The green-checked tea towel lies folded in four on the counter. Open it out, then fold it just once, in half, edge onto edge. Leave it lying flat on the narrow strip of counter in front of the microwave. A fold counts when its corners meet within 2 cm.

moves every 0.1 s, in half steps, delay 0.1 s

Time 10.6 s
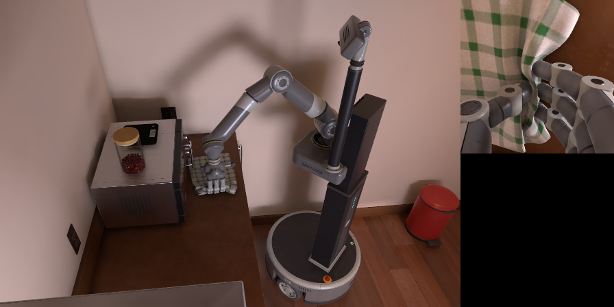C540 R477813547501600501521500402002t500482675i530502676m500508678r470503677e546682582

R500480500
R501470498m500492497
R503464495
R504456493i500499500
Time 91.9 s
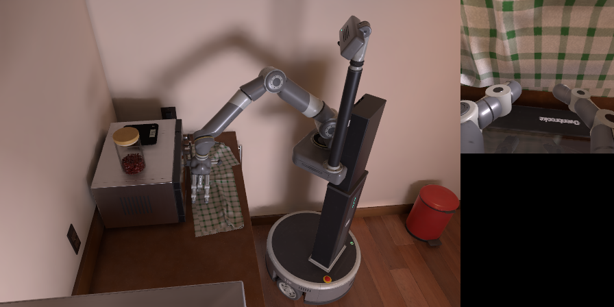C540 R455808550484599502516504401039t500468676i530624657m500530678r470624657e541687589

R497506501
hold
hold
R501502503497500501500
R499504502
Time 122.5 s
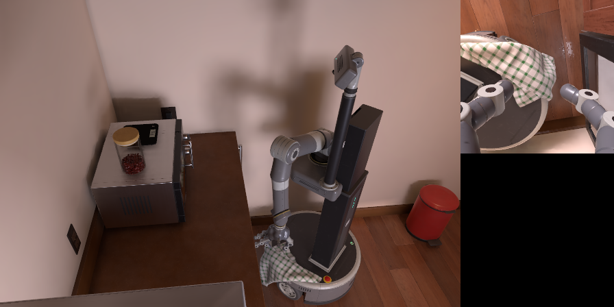C540 R554907529500600499401500515059t500458676i530625657m500540678r470622659e553740532

R500538500e500538500
R500536500e500536500
R500536500e500536500
R500538500e500538500
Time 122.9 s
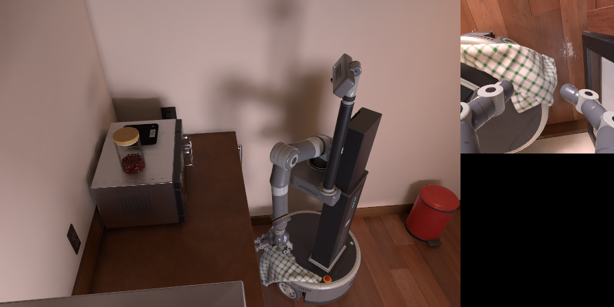C540 R554917529500600499401500515059t500458676i530625657m500540678r470622659e553749532

R500538500e500538500
R500534500e502534501
R500526500e505526503
R502516501e505516503
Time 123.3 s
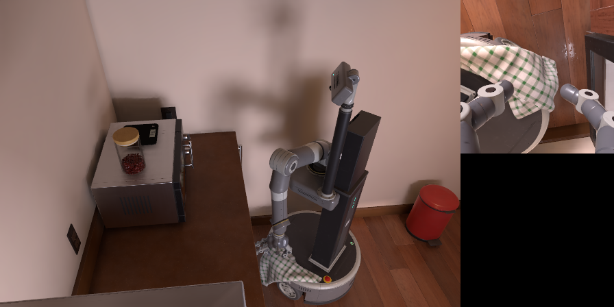C540 R554924529500600499401500515059t500458676i530625657m500540678r470622659e553757532

hold
hold
hold
hold
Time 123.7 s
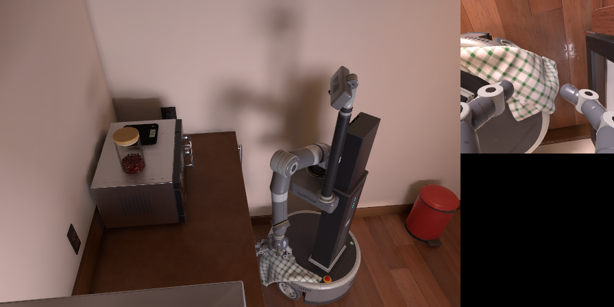C540 R555927529500600499401500515059t500458676i530625657m500540678r470622659e554759532

hold
Rt500499500i500500501m500501500r500503497
Rt500491503i500495505m500509502r500498502
Rt500474505i500483513m500520503r500487510
Rt500459502i500475517m500538502r500476515
Rt500461499i500471517m500537499r500478514
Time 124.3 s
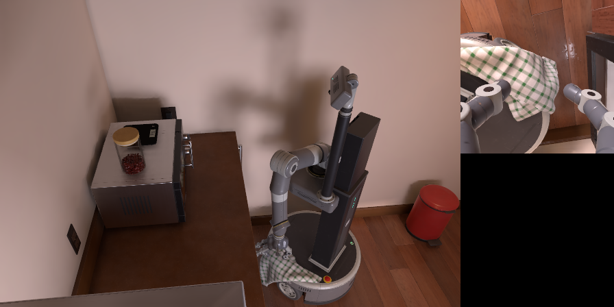C540 R555927529500600499401500515075t500450679i530620661m500549680r470619662e554759532

Rt500469495r500485508
Rt500484496m500516497r500489504
Rt500492497
hold
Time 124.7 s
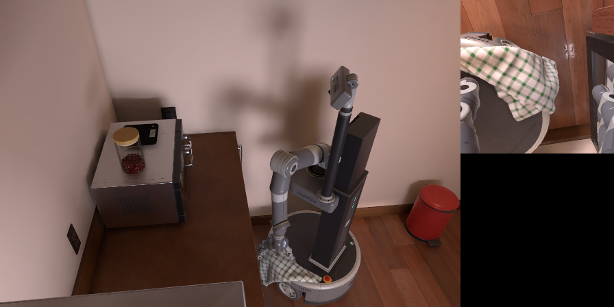C540 R555927529500600499401500515152t500410677i530592678m500586679r470595677e554759532

R500502500t500502499i500495500m500497499r500495500
R504504502500502500500t500503501i500497501m500498500r500498501
R507508504500504500500t500503500i500496500m500497500r500496500
R511512506500508500500t500504500i500496500m500496500r500495500
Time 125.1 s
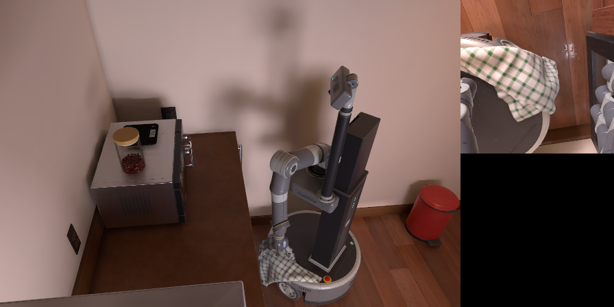C540 R555928529500600499401500516152t500410676i530588679m500587678r470588678e553759532

R514516507500512500500t500508499i500491499m500490500r500491500
R520518510500514500500t500501500i500501500m500499500r500501500
R524520510500516500500t500505502i500499501m500498501r500499501
R526524511499520502500t500504500i500496500m500497500r500496500
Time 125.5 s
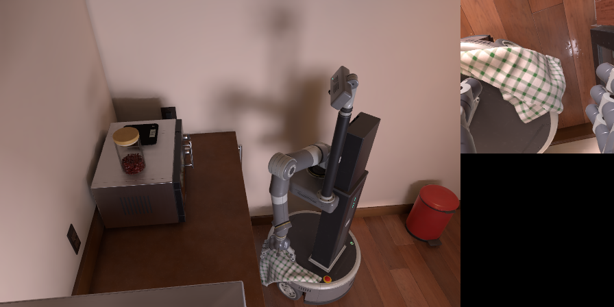C540 R557931530500600499403500523141t500416677i530581679m500581679r470581678e552763532

R526528516499520502500t500510499i500489499m500490499r500490499
R529532517500522500500t500508498i500491499m500491499r500490499
R532534517500522500500t500507498i500490499m500490499r500490499
R534536517498520499500t500505499i500496500m500496500r500495500
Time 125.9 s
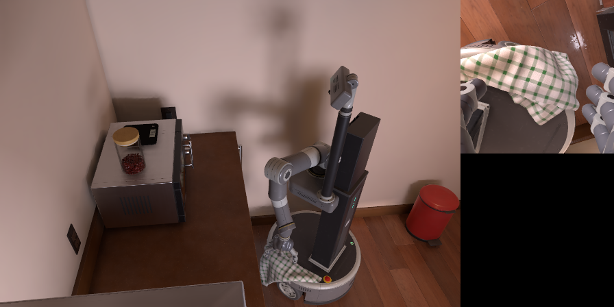C540 R563936533499600499407500537129t500422677i530575679m500575679r470576678e547770532

R534536517498520499500t500506500i500492500m500492500r500495500
R533536515500520500500t500507500m500495500r500494500
R532534512500518500500t500508500i500491500m500491500r500490500
R529534513500516500500t500508500i500495500m500495500r500495500
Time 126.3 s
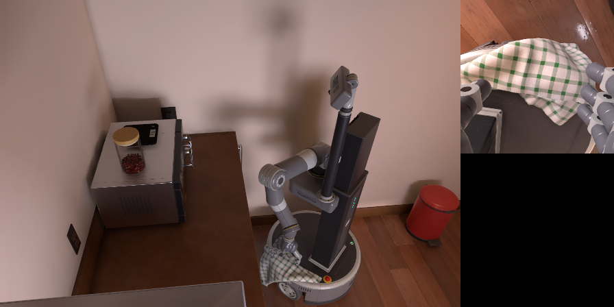C540 R571945538500600499415500553113t500430676i530566678m500566678r470567678e542782534

R525532513500512500500t500508500i500491500m500491500r500491500
R521530511500508500500t500508500i500495500m500495500r500495500
R520530510t500507500i500495500m500495500r500495500
R516532508500502500500t500503500i500499500m500499500r500499500
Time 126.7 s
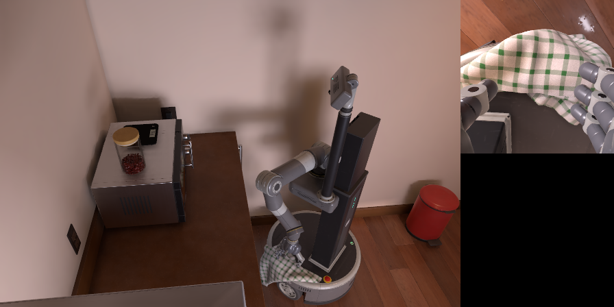C540 R577953541500600499421500561096t500438676i530558678m500557678r470558678e539793535

R513532509t500499500i500497500m500497500r500497500
R512532511t500499500i500496500m500497500r500497500
R513532509t500503500r500497500
R510532507t500502500i500499500m500499500r500499500
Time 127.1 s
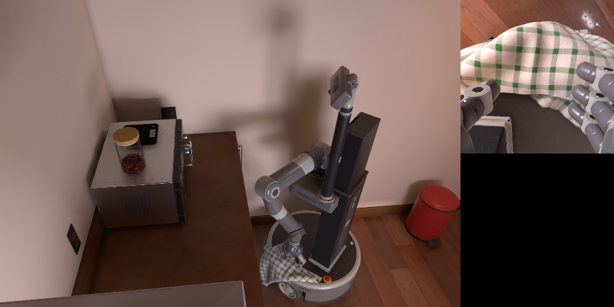C540 R580960543500600500422500562091t500440676i530555678m500555678r470555678e538802536

R507530508t500508500i500497500m500496500r500496500
R505522507t500503500i500499500m500499500r500499500
R504514505t500504500i500497500m500497500r500497500
Rt500499500i500501500m500501500r500501500
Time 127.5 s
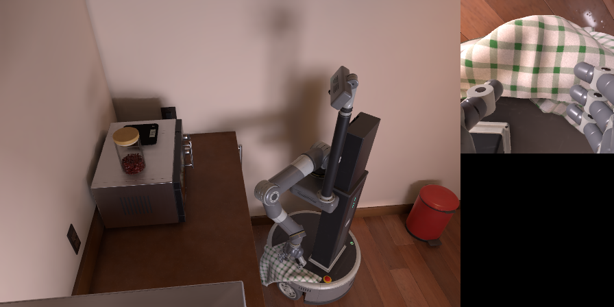C540 R582966544500600499422500562084t500445676i530552678m500552678r470552678e538809537

hold
Rt500499500
hold
R500500500t500501500i500499500m500499500r500499500
R503504499
R505508498
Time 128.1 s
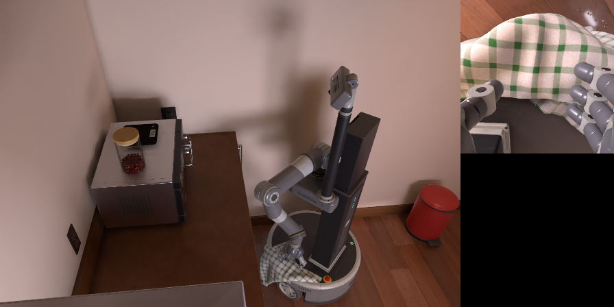C540 R582967544500600499422500562084t500445676i530553678m500553678r470553678e538810537

R511510497t500505500i500498500m500498500r500497500
R515512497497500501500t500500499i500499500m500499500r500499500
R515514497t500505500i500497500m500497500r500497500e507518495
R513512497t500501500i500499500m500499500r500499500
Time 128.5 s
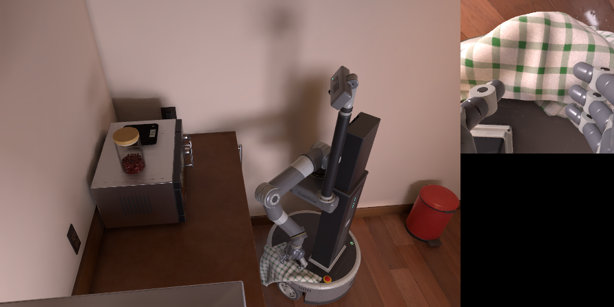C540 R585969544499600499421500562080t500447676i530551678m500551678r470551678e539813536

R513510497t500505500i500498500m500498500r500497500
R508506497t500499500i500499500m500499500r500499500
Rt500499500
hold
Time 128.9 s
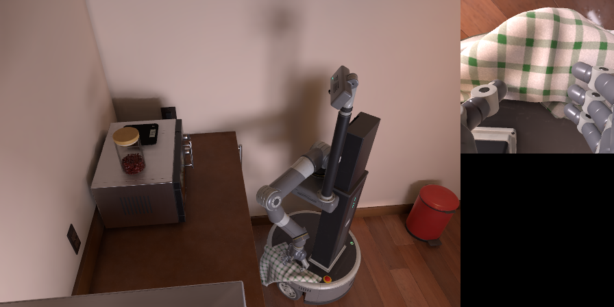C540 R587971543499600498422500562077t500450676i530550678m500550678r470549678e541816535

R502500501
hold
R500502500
R498506499
R500510500
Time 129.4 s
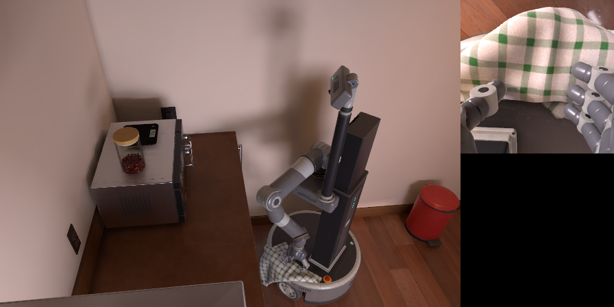C540 R587972543499600498422500562078t500448676i530550678m500550678r470549678e541816535

R500508500
R500504500
R500502500
R500504500
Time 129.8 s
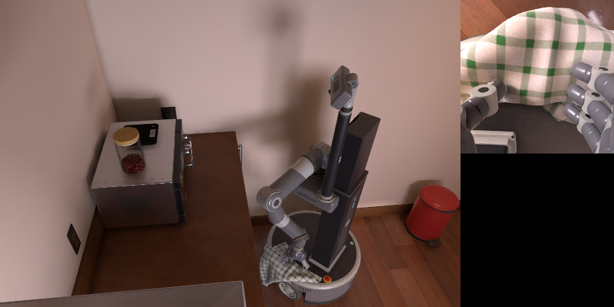C540 R587973543499600498422500562078t500448676i530550678m500550678r470549678e541818535

R500504500
R500504500
R498506499
R498506499
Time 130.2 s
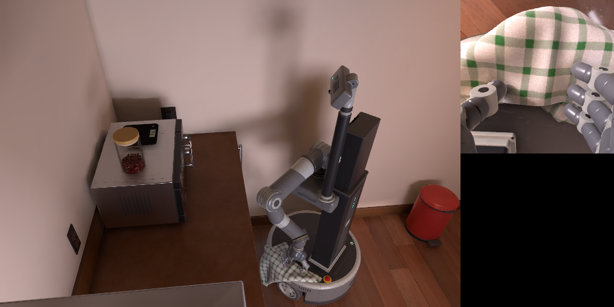C540 R587974543499600498422500562078t500448676i530550678m500550678r470549678e541818535

R500504500
R502504501
hold
R500504500
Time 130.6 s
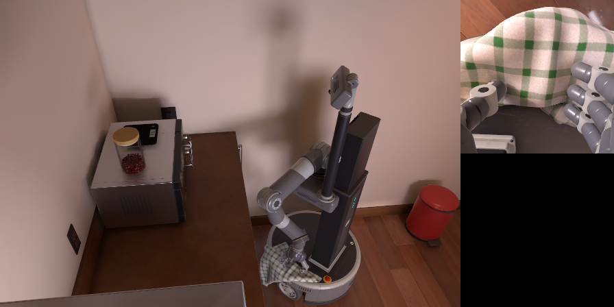C540 R587975543499600498422500562078t500448676i530550678m500550678r470549678e542819535

hold
R500502500
R500502500
hold
Rr500501500
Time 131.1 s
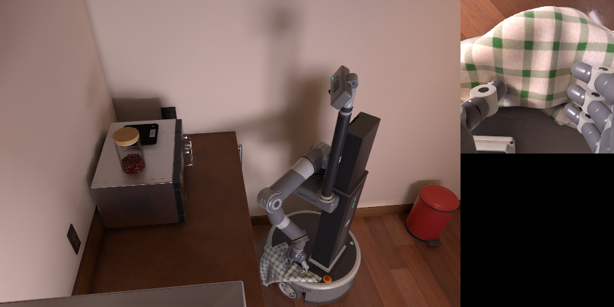C540 R587976543499600498422500562077t500449676i530549678m500549678r470549678e542820535

hold
Rt500503500i500497500m500497500r500498500
Rt500506500r500497500
Rt500515498i500492499m500492499r500492499
Rt500522496i500489499m500488499r500488499
Rt500520496i500488499m500488499r500488499
Rt500513498i500490499m500489499r500490499
Rt500505500i500493500r500493500
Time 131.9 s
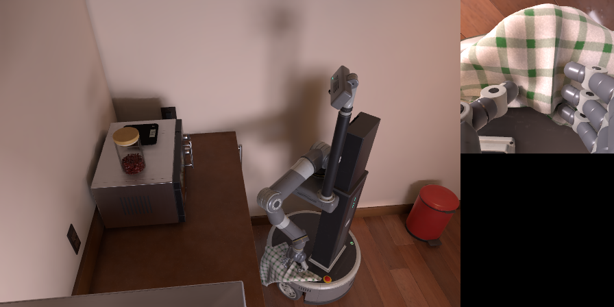C540 R587976543499600498422500562049t500467673i530539677m500539677r470538677e542820535

Rt500499501i500498500m500497500r500497500
Rt500492503i500503501m500503501r500503501
Rt500487503i500507501m500507501r500507501
Rt500487502m500507501r500507501
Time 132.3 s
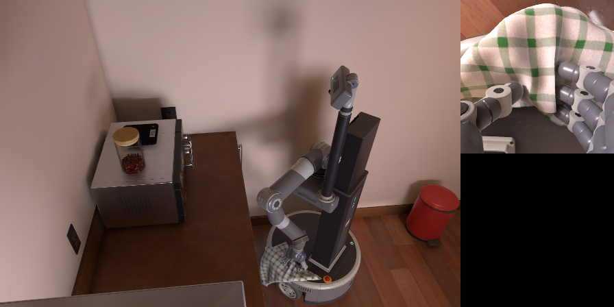C540 R587976543499600498422500562043t500468674i530535677m500535677r470534677e542820535

Rt500491501
Ri500502500
hold
Rt500502500i500498500m500498500r500498500
Rt500506499i500497500m500497500r500497500
Rt500514497i500493499m500493499r500493499
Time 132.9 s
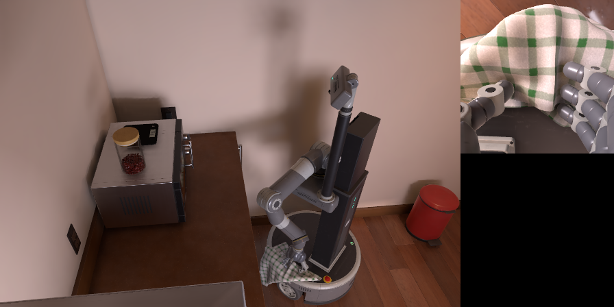C540 R587976543499600498422500562058t500458676i530539678m500540678r470539678e542820535

Rt500521495i500489498m500489498r500489498
Rt500500501i500498500m500498500r500498500
Ri500501501m500500501r500501501
Rt500493503i500500501m500500501r500500501
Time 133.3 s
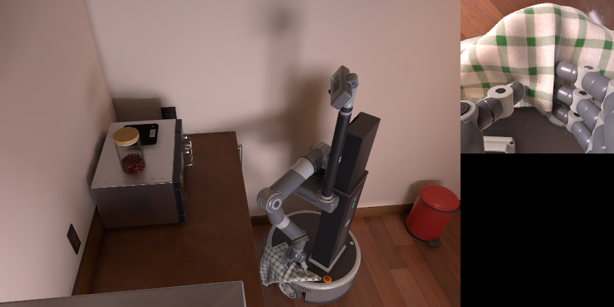C540 R587976543499600498422500562039t500471674i530532677m500533677r470532677e542820535

Rt500502500i500499500m500499500r500499500
Rt500511498i500496499m500496499r500496499
Rt500517496i500493499m500493499r500493499
Rt500517495i500492498m500492498r500492498
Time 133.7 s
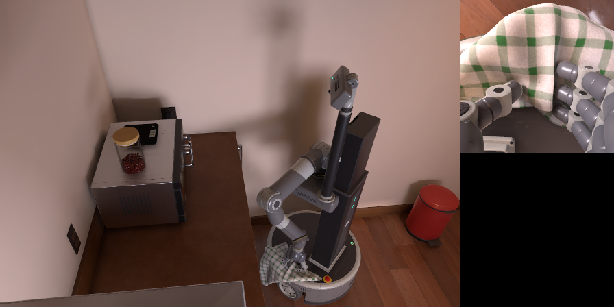C540 R587976543499600498422500562037t500471675i530531677m500532677r470531677e542820535

Rt500515495i500491498m500491498r500491498
Rt500511497i500492499m500491499r500492499
Rr500493499
Rt500505500i500495500m500494500r500494500
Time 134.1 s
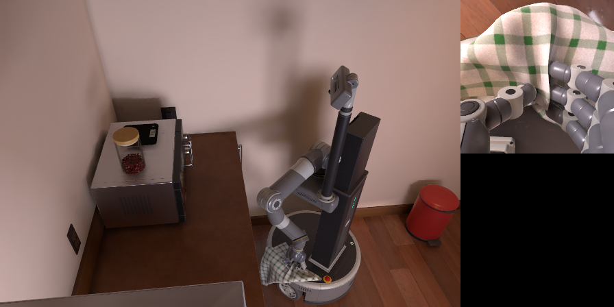C540 R587976543499600498422500562012t500487670i530522676m500523676r470522676e542820535

Rt500505500i500495500m500494500r500495500
Ri500495500m500494499r500495500
Rt500506498i500494499m500494498r500495499
Rt500506498i500495499m500494498r500495499
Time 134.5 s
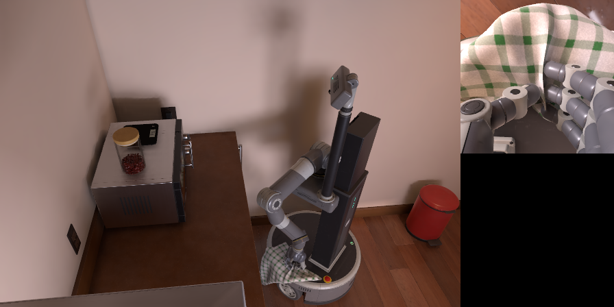C540 R587976543499600498422500562002t500492670i530516676m500517676r470516676e542820535

Rt500507498i500495499m500493499r500494499
Rt500507498i500496499m500493499
Ri500496499m500492498
Rt500508497i500496500m500491498r500496500
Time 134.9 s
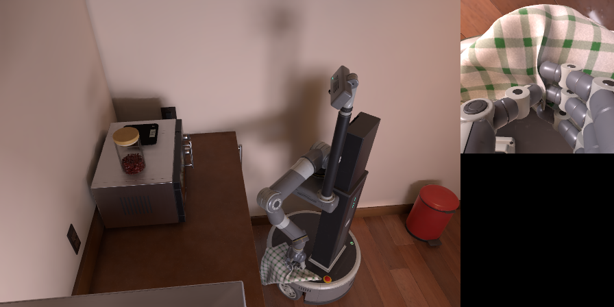C540 R587976543499600498422500562000t500494670i530511675m500517677r470511675e542820535

hold
Rt500509496m500490497r500497499
Rt500510496i500496499m500489497r500497499
Rr500497499
Rm500488497
Rt500510495i500497499m500487496r500497499
Rr500498500
Rt500511495r500498500
hold
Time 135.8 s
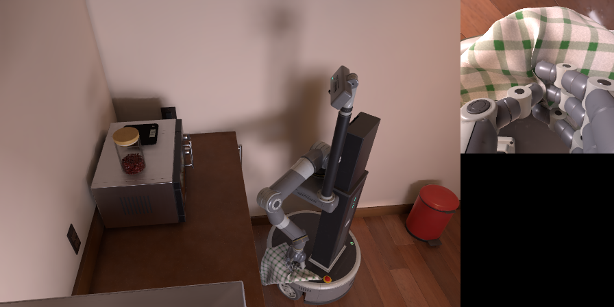C540 R587976543499600498422500562000t500496672i530506674m500518678r470504674e542820535

Ri500497500m500486496
Rr500499500
Rt500511494i500497499m500485495
R500496500t500512494i500497499r500498500
R500488500m500485495e497488501
R500482500e500482500
R502476501t500512494m500484495e500476500
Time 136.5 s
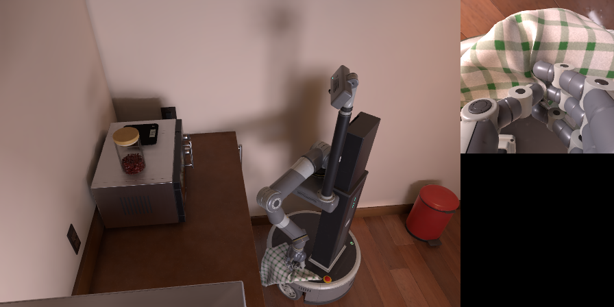C540 R587974543499600498422500562000t500496672i530504674m500518679r470503674e541819535

R502470501e500470500
R500464500t500512494i500498500r500499500e500464500
R500458500m500483494e500458500
R500454500t500513493r500499499e500454500
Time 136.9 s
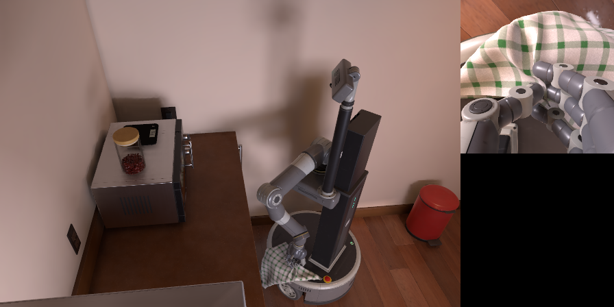C540 R587967543499600498422500562000t500496673i530503674m500518679r470502674e541812535

R500448500r500499499e498448499
R500450500e498450499
R500454500i500499499e498454499
R500462500e500462500
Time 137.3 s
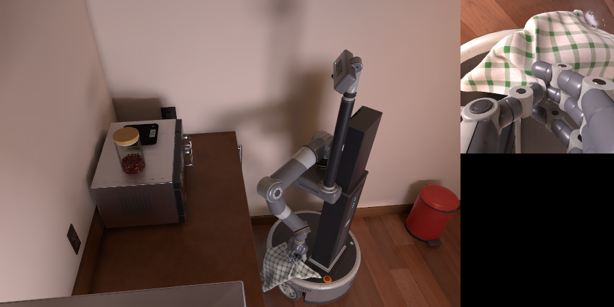C540 R587956543499600498422501562000t500496673i530502674m500518679r470501673e541801535

R500464500e500462500
R500460500e500460500
R500462500e500460500
R500458500e500456500
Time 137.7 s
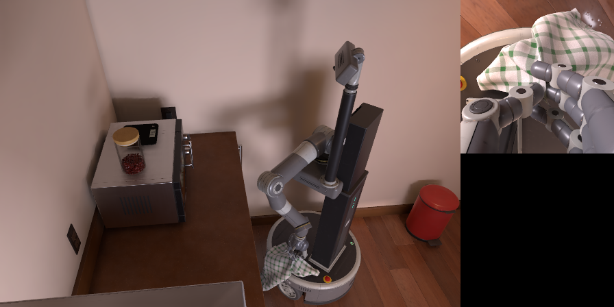C540 R587948543499600498422501562000t500496673i530501674m500518679r470501673e541793535

R500454500e500454500
R500454500e500454500
R500454500e500454500
R500458500e500456500
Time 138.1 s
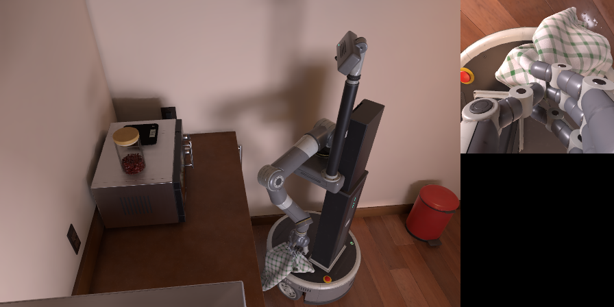C540 R587937543499600498422501562000t500496673i530501674m500518679r470501673e541783535

R500458500e500456500
R500456500e500454500
R500452500e500452500
R500452500e500454500
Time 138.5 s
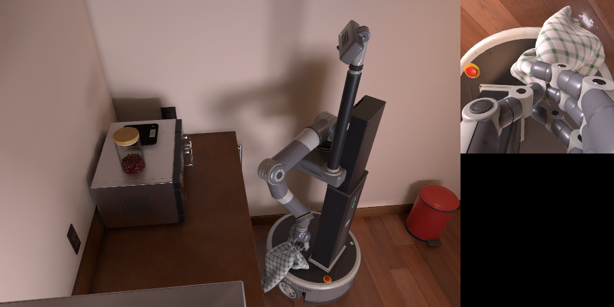C540 R587927543499600498422501562000t500496673i530501674m500518679r470501673e541773535

R500458500e500458500
R500458500e500458500
R500458500e500458500
R500458500e500458500
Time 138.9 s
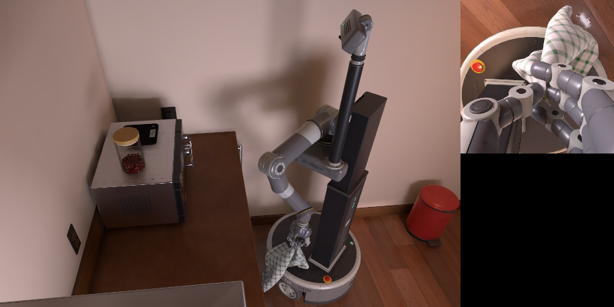C540 R587919543499600498422501562000t500496673i530501674m500518679r470501673e541763535

R500458500e500458500
R500456500e500456500
R500456500e500456500
R500458500e500458500
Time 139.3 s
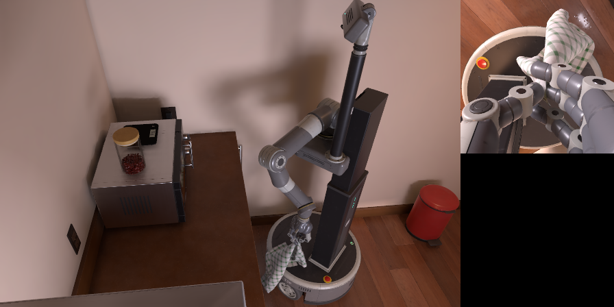C540 R587908543499600498422501562000t500496673i530501674m500518679r470501673e541754535

R500460500e500460500
R500460500e500460500
R500458500e500458500
R500456500e500456500
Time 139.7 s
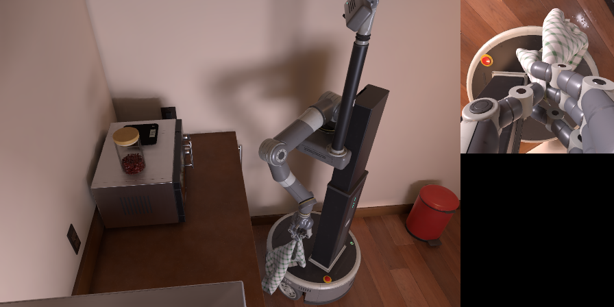C540 R587900543499600498422501562000t500496673i530501674m500518679r470501673e541745535

R500456500e500456500
R502458501e500458500
R502456501e500456500
R500458500e500456500
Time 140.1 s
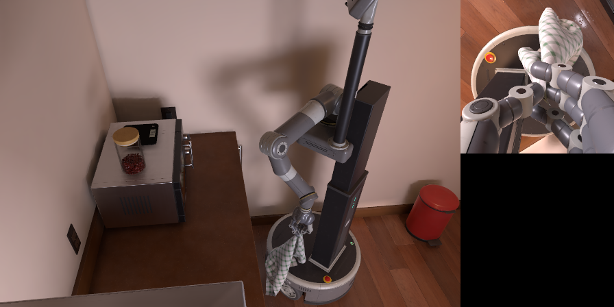C540 R587891543499600498422501562000t500497673i530501674m500518679r470501673e541735535

R500462500e500460500
R500468500e502468501
R500474500e502474501
R501482503
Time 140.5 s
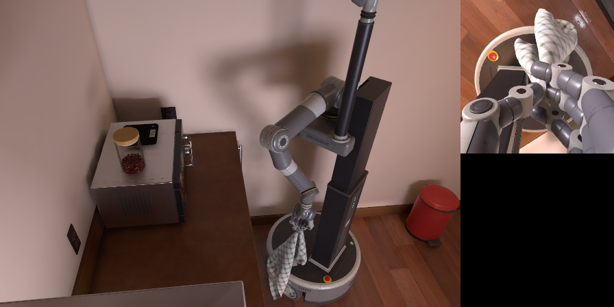C540 R587882543499600498422500562000t500497673i530501674m500518679r470501673e541727535

R501488503e500488500
hold
hold
hold
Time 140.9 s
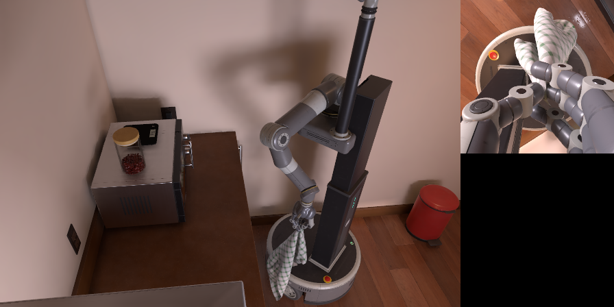C540 R587880543499600498422501562000t500497672i530501674m500518679r470501673e542724535

hold
hold
hold
hold
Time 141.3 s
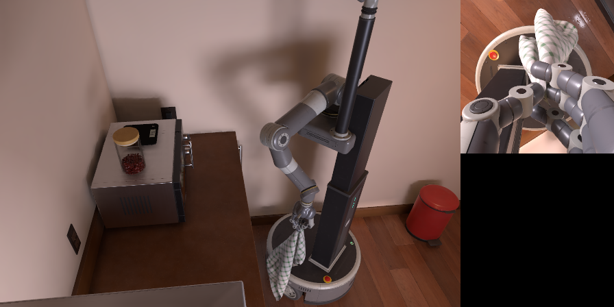C540 R587880543499600498422501562000t500497672i530501674m500518679r470501673e542724535

hold
hold
hold
hold
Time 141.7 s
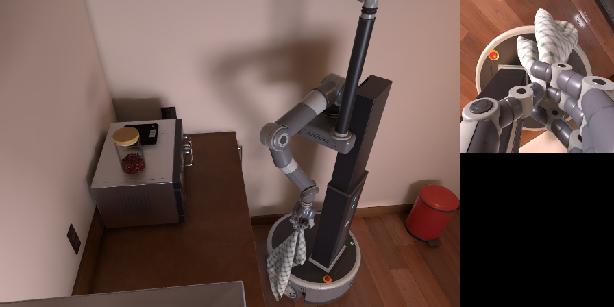C540 R587880543499600498422501562000t500497672i530501674m500518679r470501673e542724535

Rm500482494
hold
hold
hold
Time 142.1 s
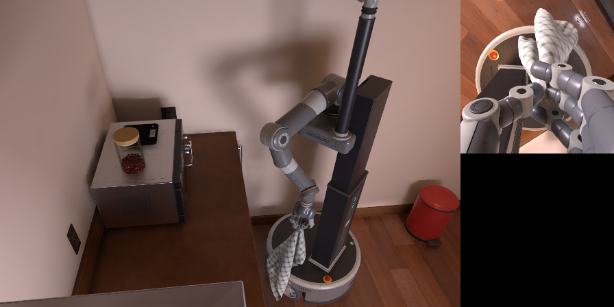C540 R587880543499600498422501562000t500497672i530501674m500518680r470501673e542724535

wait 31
R498494499
R496488495503498499500
R491480491503494499500
R487472486500490500500
